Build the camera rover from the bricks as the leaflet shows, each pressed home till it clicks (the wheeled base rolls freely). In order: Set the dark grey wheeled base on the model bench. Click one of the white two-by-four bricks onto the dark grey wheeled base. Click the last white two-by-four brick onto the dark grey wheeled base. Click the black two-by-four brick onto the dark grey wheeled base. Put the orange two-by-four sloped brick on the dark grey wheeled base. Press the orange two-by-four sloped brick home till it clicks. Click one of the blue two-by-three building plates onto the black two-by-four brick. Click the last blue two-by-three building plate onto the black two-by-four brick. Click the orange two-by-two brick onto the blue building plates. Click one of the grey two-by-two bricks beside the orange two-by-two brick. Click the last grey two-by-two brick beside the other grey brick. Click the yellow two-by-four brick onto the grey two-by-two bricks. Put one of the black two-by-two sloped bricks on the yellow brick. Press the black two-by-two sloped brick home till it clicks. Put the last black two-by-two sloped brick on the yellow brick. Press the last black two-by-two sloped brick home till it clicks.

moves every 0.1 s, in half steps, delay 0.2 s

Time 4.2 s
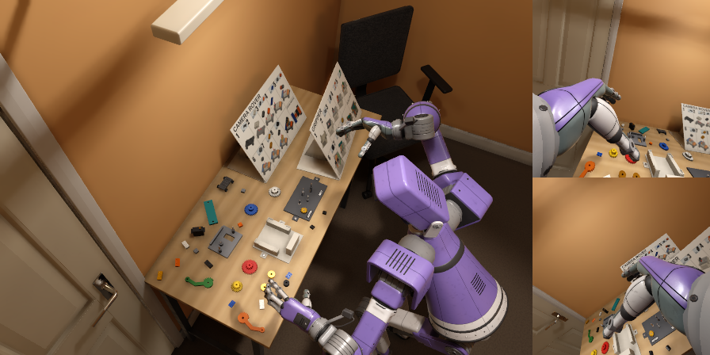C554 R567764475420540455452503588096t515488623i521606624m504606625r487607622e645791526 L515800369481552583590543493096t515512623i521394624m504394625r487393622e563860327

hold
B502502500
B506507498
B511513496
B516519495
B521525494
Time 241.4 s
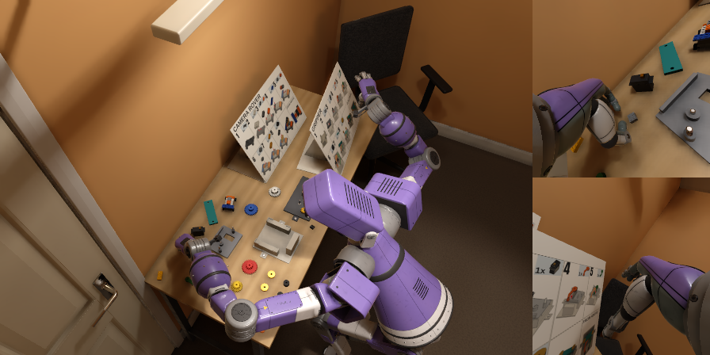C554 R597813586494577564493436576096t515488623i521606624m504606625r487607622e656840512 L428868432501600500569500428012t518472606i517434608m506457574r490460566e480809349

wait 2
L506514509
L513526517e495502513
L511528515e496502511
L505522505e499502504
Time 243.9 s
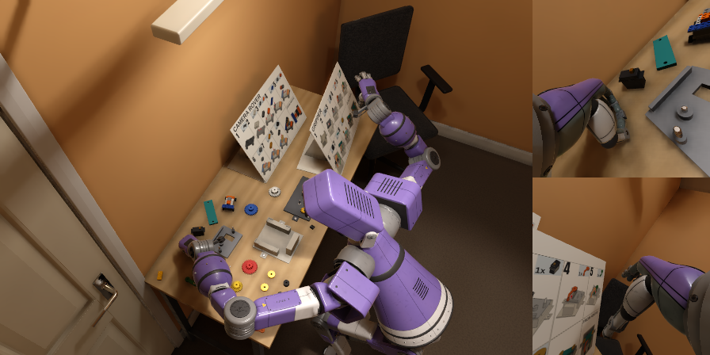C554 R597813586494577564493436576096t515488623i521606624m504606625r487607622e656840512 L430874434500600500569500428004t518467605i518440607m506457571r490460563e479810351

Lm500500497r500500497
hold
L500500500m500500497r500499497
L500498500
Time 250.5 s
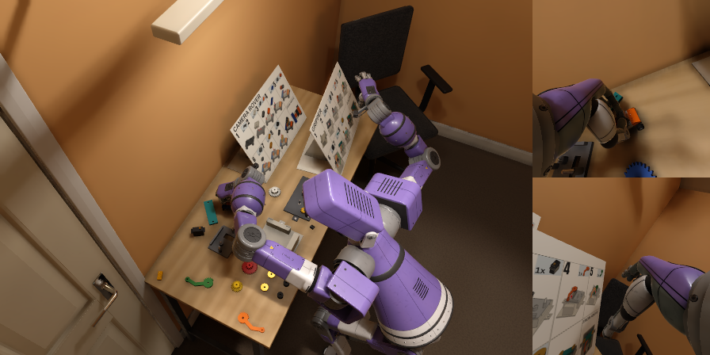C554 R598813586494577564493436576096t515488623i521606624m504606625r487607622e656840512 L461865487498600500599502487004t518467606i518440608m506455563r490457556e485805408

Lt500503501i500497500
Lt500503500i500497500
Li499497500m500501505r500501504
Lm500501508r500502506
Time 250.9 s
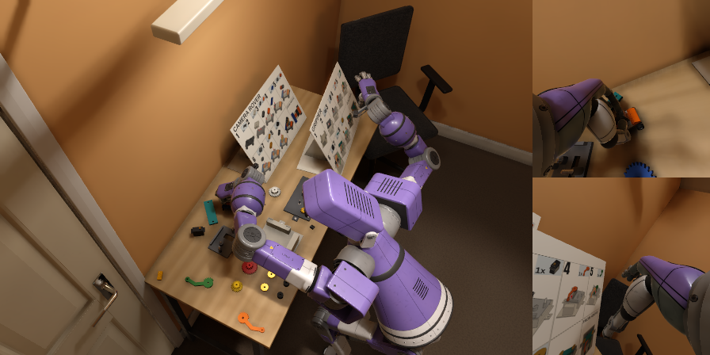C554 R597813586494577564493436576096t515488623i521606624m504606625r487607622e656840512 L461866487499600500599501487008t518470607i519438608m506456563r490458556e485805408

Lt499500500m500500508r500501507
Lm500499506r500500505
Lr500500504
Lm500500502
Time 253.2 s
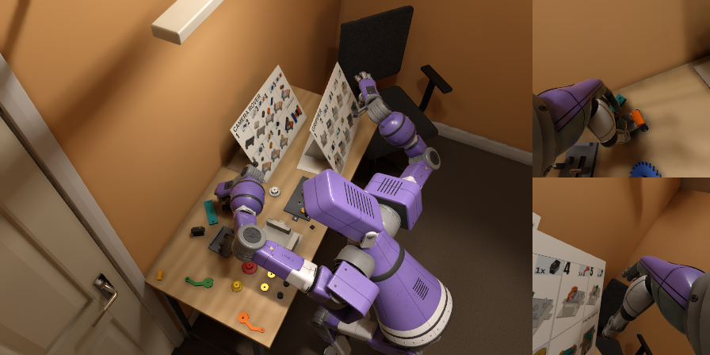C554 R597813586494577564493436576096t515488623i521606624m504606625r487607622e656840512 L460862486499600500599501487006t517468607i518438608m506457574r490460566e485803407

L502506502t500498500i500502500
L500510500t500497500i500501500
L500514500t500502500
L500520500t501499499i501505498m500500499r500500499
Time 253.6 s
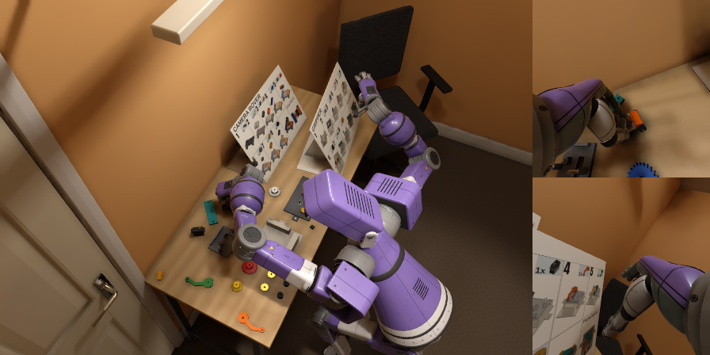C554 R597813586494577564493436576096t515488623i521606624m504606625r487607622e656840512 L461862487500600500599500487001t517466607i518442608m506457574r490460566e485804408

L500526498t501499499i501505498m500500497r500500498
L502530498t501497499i501505498r500500497
L504528499500502498500m500500497
L504528499503502497500t500497501i500506499r500499498
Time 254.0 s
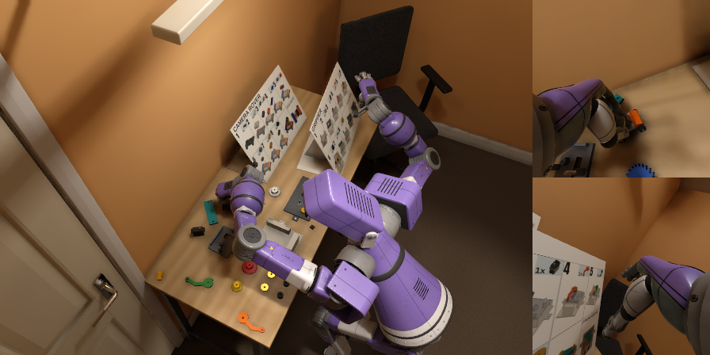C554 R598813586494576564493436576096t515488623i521606624m504606625r487607622e656840512 L460864487499600501599501487000t518464604i519444606m506457573r490460565e485805408

L505528497503500497500
Lt500498501i501506499m500500498r500499498e498504498
L506526499490502500500
L508524502480502500500t501498502i501507499m500500498r500500498
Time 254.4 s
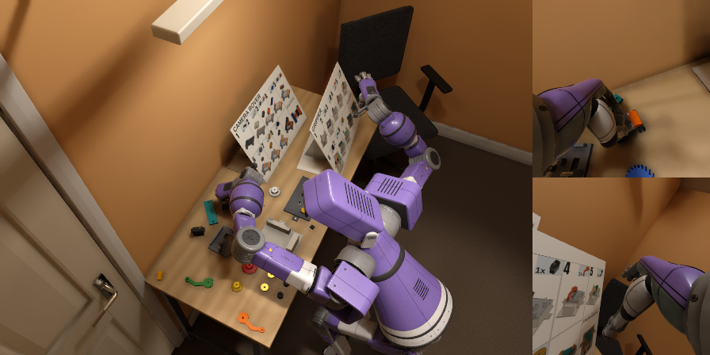C554 R598813586494576564493436576096t515488623i521606624m504606625r487607622e656840512 L460864487500600504599501487000t518461602i519445605m506457570r490459562e484806406

L510524502482500500500
Lt501498501i501507499m500499498r500500498
Lt500498500i501508498
Lt500497500m500499498r500499498
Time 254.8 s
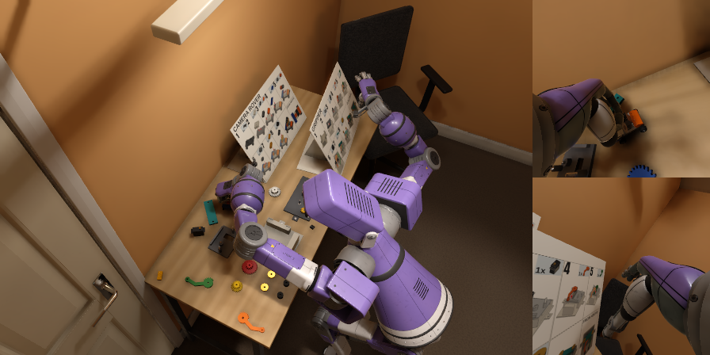C554 R598813586494577564493436576096t515488623i521606624m504606625r487607622e656840512 L460864487499600496599501487000t518458601i519446604m506456568r490459560e486805410

Lt501497500m500500498
Lm500500498r500499498
Lt500498501i501508499m500500498
L511522498498502498500t500499501i501507499
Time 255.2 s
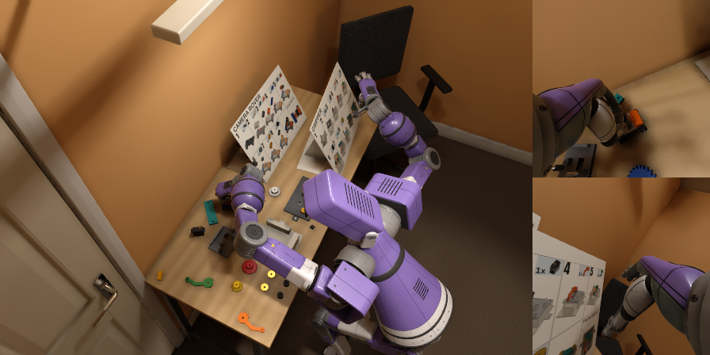C554 R598813586494577564493436576096t515488623i521606624m504606625r487607622e656840512 L460864487499600496599501487000t518458601i519446604m506455565r490458558e486805411

L509516498503502497500
L507510497509502498500
L506504499t501500501i501506499
L506498501502502498500t500500501i501506499
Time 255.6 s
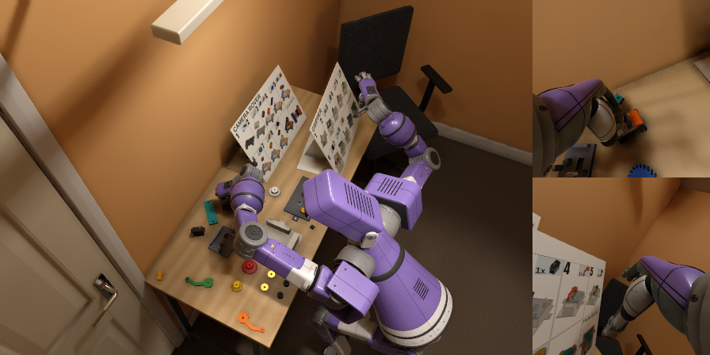C554 R597813586494577564493436576096t515488623i521606624m504606625r487607622e656840512 L460864487499600497599500487000t518458601i519446604m506455563r490457556e486805410

L504496501t500501502i500504500
L502492498i500502501
L500486490t500501502
L498482481t499503502i499495501m500501507r500502506
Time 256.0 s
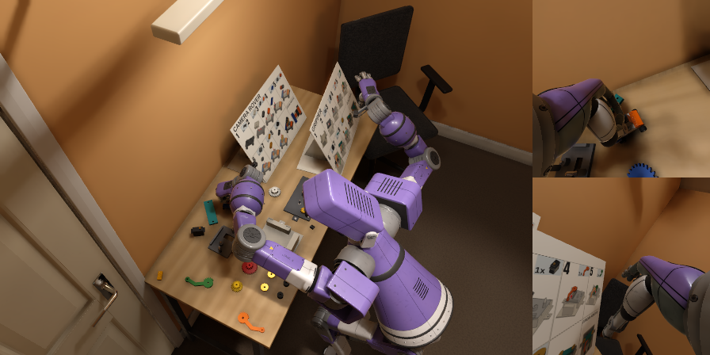C554 R598813586494577564493436576096t515488623i521606624m504606625r487607622e656840512 L460863487500600501599500486000t518460603i519448606m506455563r490457556e485804408

L496486481
L499494487r500501506
Lm500500502r500501505
L500500498m500500502
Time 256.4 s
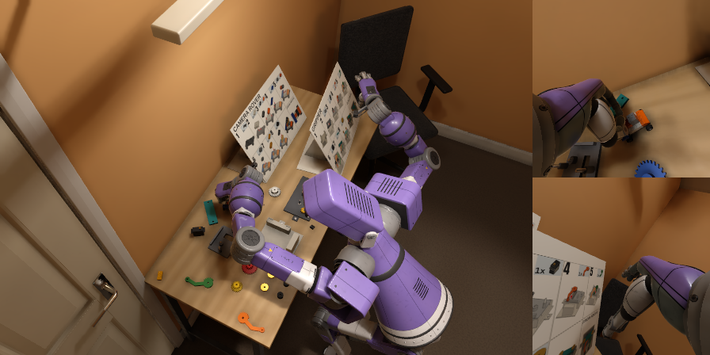C554 R597813586494576564493436576096t515488623i521606624m504606625r487607622e656840512 L460860484500600501599500486000t517462606i519445608m507457569r490459561e484802404

Lm500500502
Lm500500502
Lm500500502
Lm500500502
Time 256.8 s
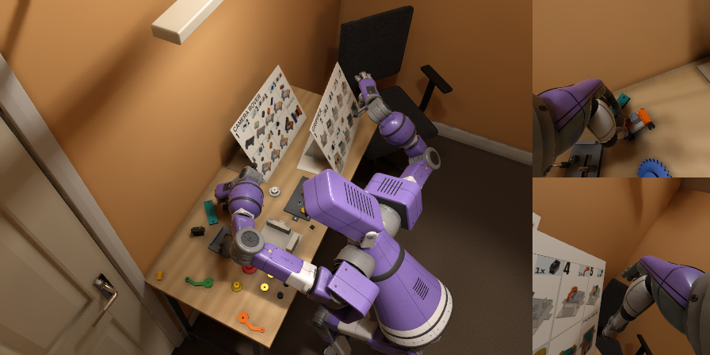C554 R597813586494577564493436576096t515488623i521606624m504606625r487607622e656840512 L460860483500600500599500486000t517463606i518443608m507457572r490460566e484802404

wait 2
L492488490500504502500t500506501i499494500
L482476478501512504500t500511501i499488500e491484465
L469474461508520512500t499516500i498484500e482484433
L460482447512528519500t499511500e477492407
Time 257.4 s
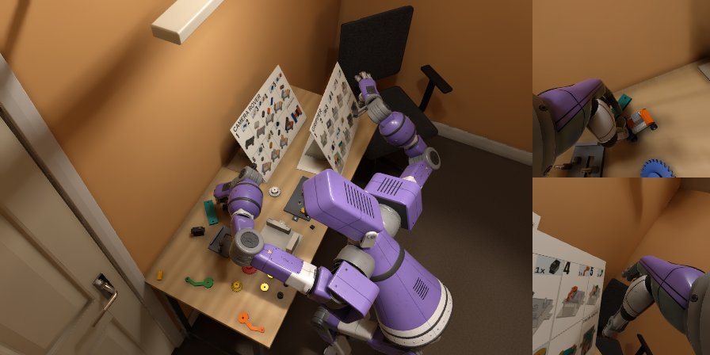C554 R597813586494577564493436576096t515488623i521606624m504606625r487607622e656840512 L459858482499600500599501483003t517467606i518440608m507457574r490460566e483802403

L449488430512538521500e476504380
L443494422508542522500t500502500e485510370
L438498417504544521500e494518372
L436500415500546518500e505520378
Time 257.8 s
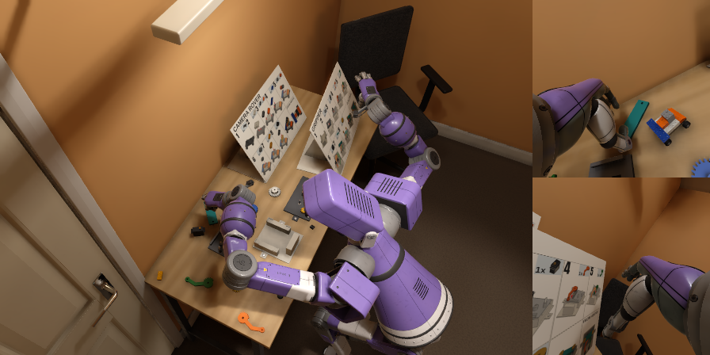C554 R597813586494577564493436576096t515488623i521606624m504606625r487607622e656840512 L449854470487599510591516461023t516480607i516426608m507457574r490460566e479800383

L434504415495546515500e513520392
L431506412489546512500e517516410
L434508416486544509500e518506434
L437510421484542509500
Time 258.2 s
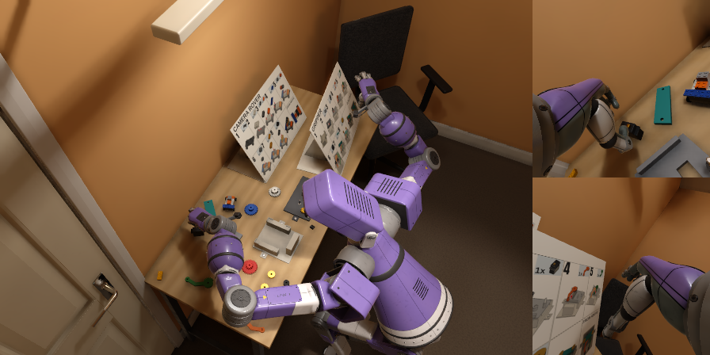C554 R597813586494576564493436576096t515488623i521606624m504606625r487607622e656840512 L434854452478596514569526433024t517480606i516426608m507457574r490460566e479804358

L438510426484540507500
L441510430482538506500
L440514428480540506500
L439518424478542508500
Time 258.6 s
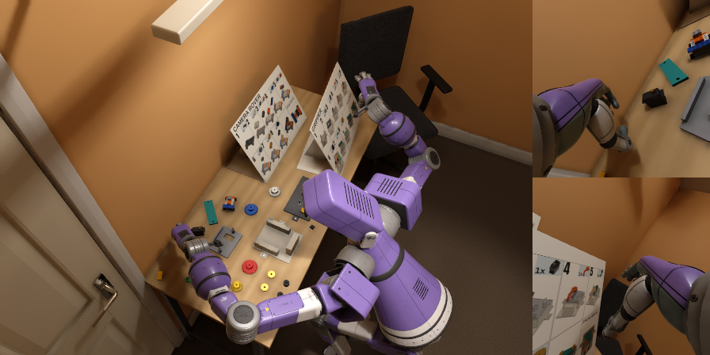C554 R598813586494576564493436576096t515488623i521606624m504606625r487607622e656840512 L420857435476596510544520413024t516480606i516426608m507457574r490460566e481806347

L439524422478544508500
L444528429479542510500
L453530441483534511500
L463530453488524510500
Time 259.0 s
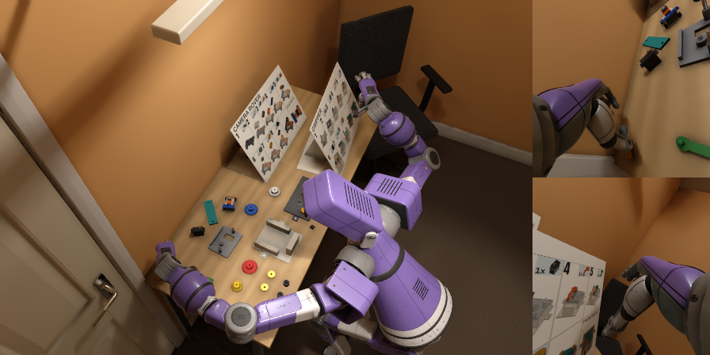C554 R597813586494577564493436576096t515488623i521606624m504606625r487607622e656840512 L406861418473596504515508401024t516480606i516426608m507457574r490460566e480813348

L477526473492516507500
L486518487495508503500
L495510495
hold
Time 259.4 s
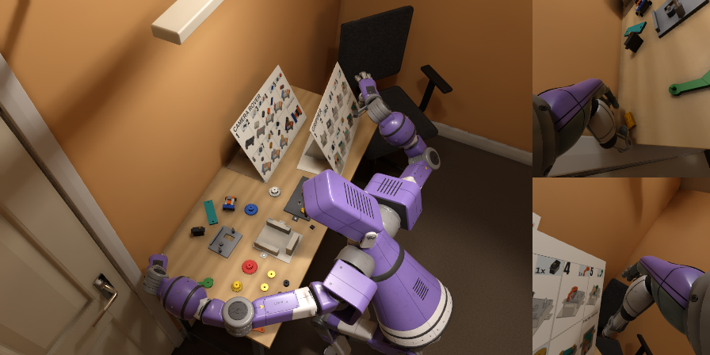C554 R597813586494577564493436576096t515488623i521606624m504606625r487607622e656840512 L399867410468595502497501400024t516480606i516426608m507457574r490460566e478818354

hold
hold
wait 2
L497514505
L492526510
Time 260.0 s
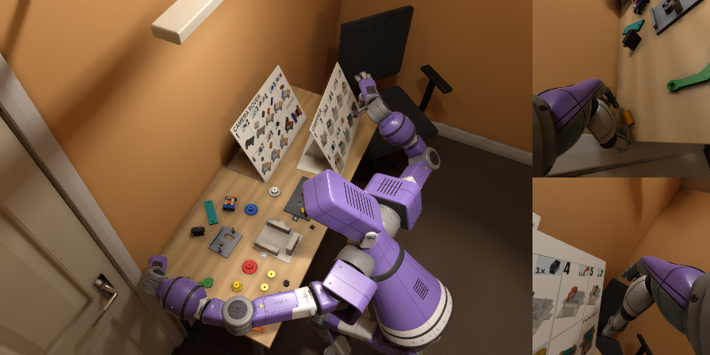C554 R597813586494577564493436576096t515488623i521606624m504606625r487607622e656840512 L399867409468595501497500400024t516480606i516426608m507457574r490460566e477818355

L494528509
L498522502
L500514500
L500510500
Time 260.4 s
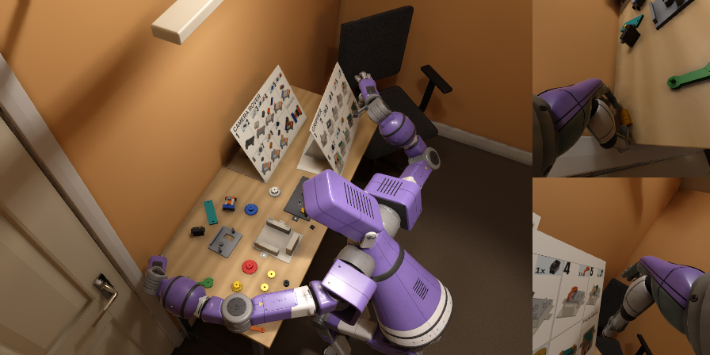C554 R597813586494577564493436576096t515488623i521606624m504606625r487607622e656840512 L398872411468595501497500400024t516480606i516426608m507457574r490460566e477821358

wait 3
L500502500
hold
hold
Lt500496500i500505500
hold
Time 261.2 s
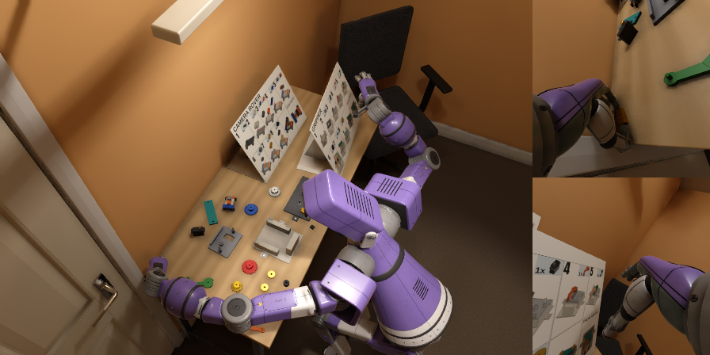C554 R598813586494577564493436576096t515488623i521606624m504606625r487607622e656840512 L398874411468595501498500400024t516480606i516426607m507457574r490460566e477822358

Lt501496500i501505500
Lt501497500i501505501
hold
Lt499501499i500501499
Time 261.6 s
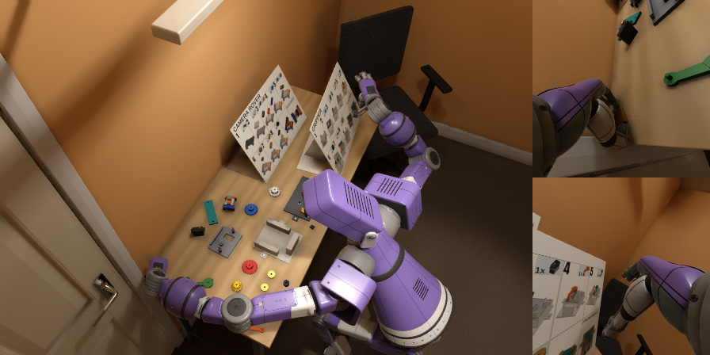C554 R598813586494577564493436576096t515488623i521606624m504606625r487607622e656840512 L398874411468595501498500400018t517476607i517431607m507457574r490460566e477822358

Lt500496498i501505497m500500498r500499498
Lt500491497i501509496m500500497r500500497
Li501508498m500500497r500500497
Lt500496499i500504499m500500497r500500497
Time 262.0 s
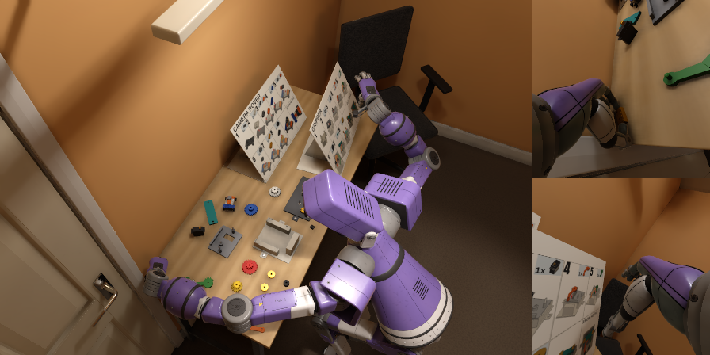C554 R597813586494577564493436576096t515488623i521606624m504606625r487607622e656840512 L398874411468595501498500400016t517476606i518433606m507457573r490460565e477822358

Lt500497499i500503499m500500497r500500497
Lm500500497r500500497
Li501504499m500500497r500500497
Lt500498499m500500497r500499497
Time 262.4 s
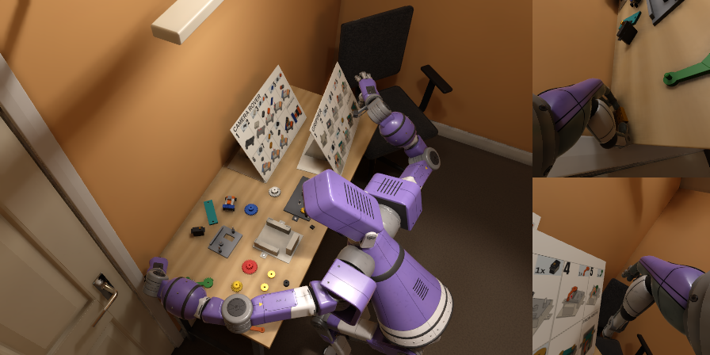C554 R597813586494577564493436576096t515488623i521606624m504606625r487607622e656840512 L398874411468595501497500400016t517475606i517432607m507457569r490460561e477822358

L500500500m500500497
L500496500r500499498
L500490500m500499498r500499499
L500484500t500495498i500507498r500499499
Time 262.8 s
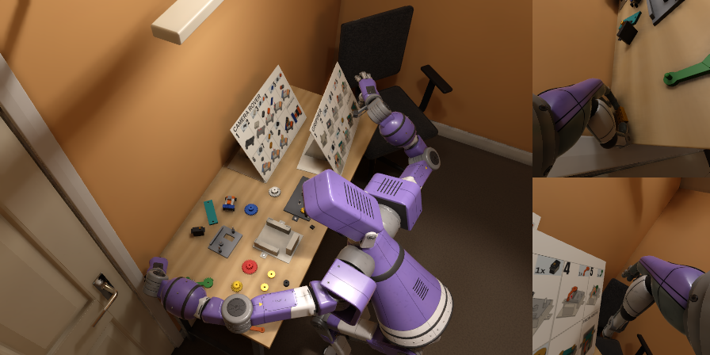C554 R597813586494577564493436576096t515488623i521606624m504606625r487607622e656840512 L398874411468595501497500400016t517475606i518432607m507457565r490459557e477822358

L500480500
L500482500
L500486500
hold
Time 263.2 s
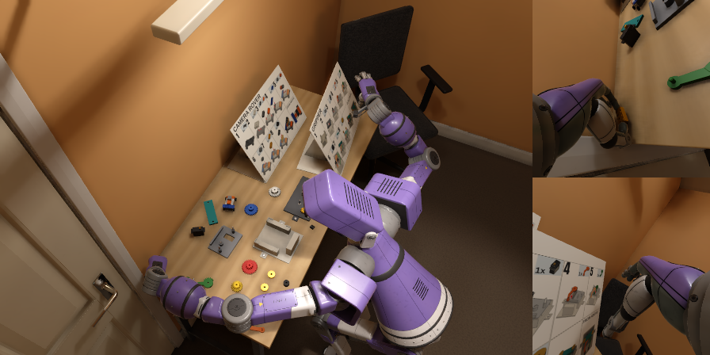C554 R597813586494577564493436576096t515488623i521606624m504606625r487607622e656840512 L398870411468595501497500400016t517475606i517432608m507456563r490458556e477820358

hold
hold
hold
L510486502500498500500
L523470505500494498500e509476467
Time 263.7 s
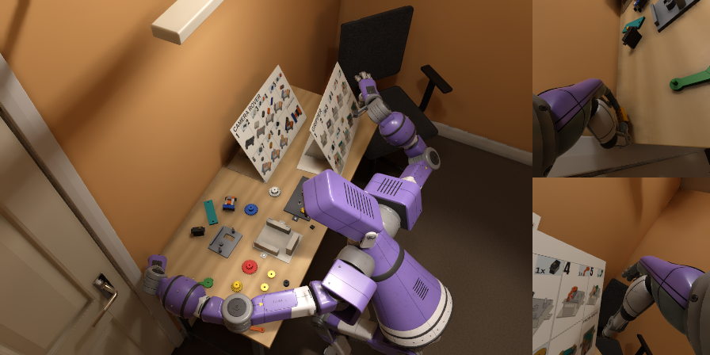C554 R597813586494577564493436576096t515488623i521606624m504606625r487607622e656840512 L398869411468595501497500400016t517475606i517432608m507456563r490458556e477820358

L541458517505484495500e514466452
L560456535510474492500m500499499r500499499
L573460550514466491500t500494498i501508497
L581464562518460492500t501492497i502509496
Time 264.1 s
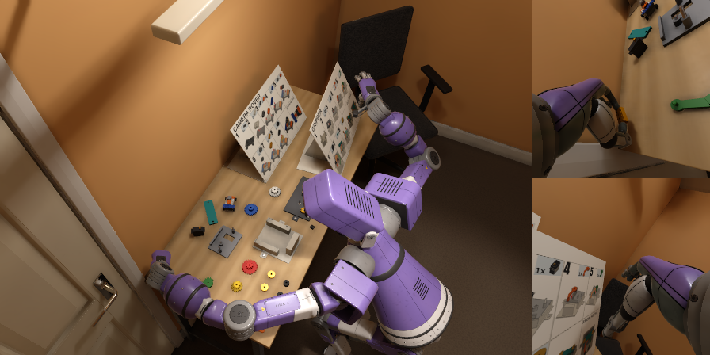C554 R597813586494577564493436576096t515488623i521606624m504606625r487607622e656840512 L405862413470595501506503400016t517475606i517432608m507456563r490458556e479815351

L579470570522458492500t501491497i502510496
L577476572526458491500t501489496i502512495
L576482575526458491500
L576484577524458491500
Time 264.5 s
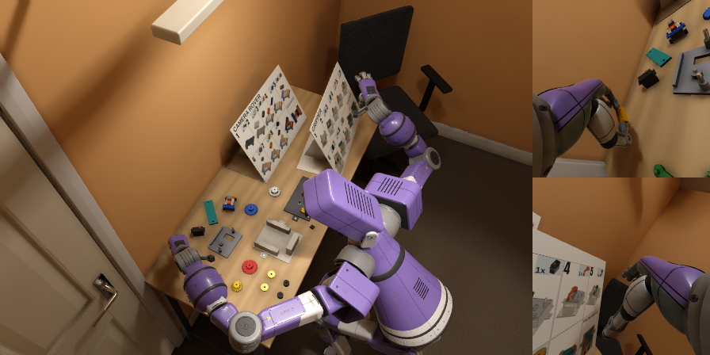C554 R598813586494577564493436576096t515488623i521606624m504606625r487607622e656839512 L422855427474596505535515408016t518475607i518433608m507455562r490457555e483810341

L572486583520454492500
L570488586516452491500
L566490592511452488500
L564494591503452486500e475472619
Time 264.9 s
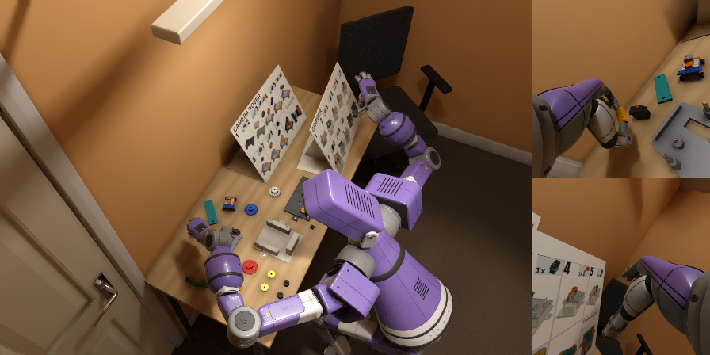C554 R597813586494577564493436576096t515488623i521606624m504606625r487607622e656839512 L438852444477596513564525427016t518475607i517433608m507455562r490457555e482808344

L558500592491452486500e485462650
L551504588480454488500e500462664
L544508583472458488500
L539510578468460489500
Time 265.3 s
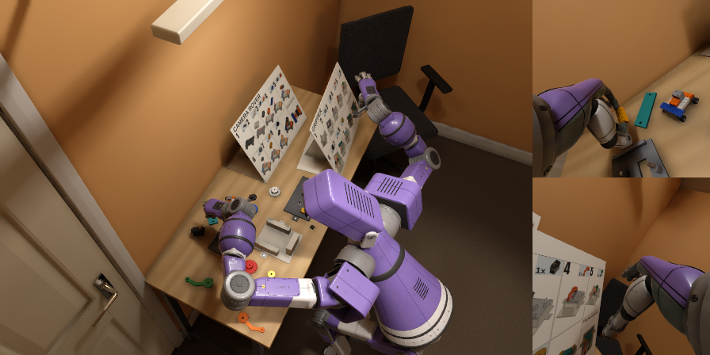C554 R597813586494577564493436576096t515488623i521606624m504606625r487607622e656839512 L452851463483598504587517453016t518475607i517433608m507455562r490457555e477803369

L530516570467466491500
L522520562469474493500
L514526550476480497500t500490496i502511495
L506528538486486499500t500488496i502512495
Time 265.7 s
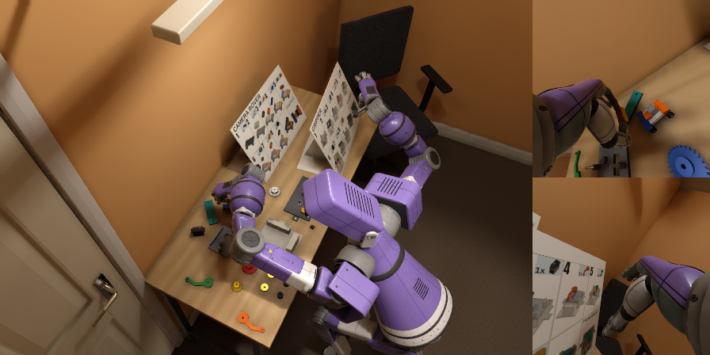C554 R597813586494577564493436576096t515488623i521606624m504606625r487607622e656839512 L460854477493597478597502477016t518475607i517433608m507455562r490457555e484800403

L501524523494492501500t500491497i502510496
L498516512t499495498i501506497
Li501506498
L498502500502500502500
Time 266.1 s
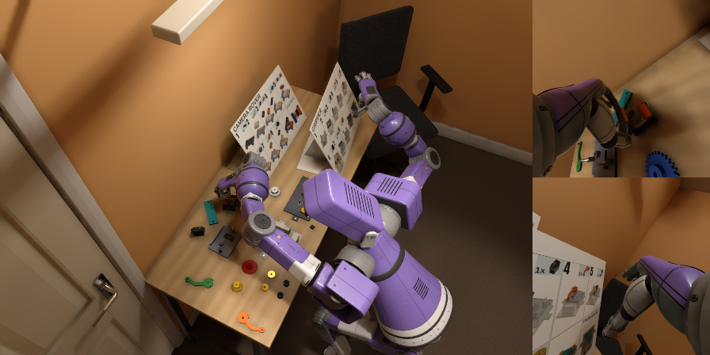C554 R597813586494577564493436576096t515488623i521606624m504606625r487607622e656839512 L461859484497595468599499486016t517475607i517433608m507455562r490457555e493805420

hold
hold
hold
L500502508500498500500
L501504516
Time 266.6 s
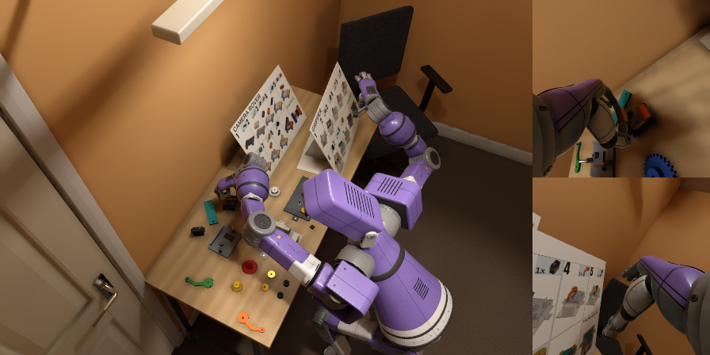C554 R597813586494577564493436576096t515488623i521606624m504606625r487607622e656840512 L461860484495595468599500486016t517475607i517432608m507455562r490457555e493806421

L501506513
hold
L500506500
L500506500
